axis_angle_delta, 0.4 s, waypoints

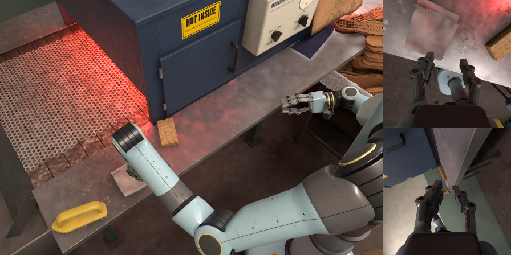R 415 -114 46, 60 77 -23, -37 0 -93, 20. L 506 451 72, 13 -13 -98, 37 -91 17, 51. Camera 38 615 934, 47 -36 -81, -61 -79 0

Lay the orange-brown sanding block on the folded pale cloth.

right position: 0.1 0.0 0.0; rotation: -0.76 0.65 0.08 0.5
left position: 2.1 -5.4 1.0; rotation: 0.50 -0.04 -0.87 16.6; gripper: 7.3
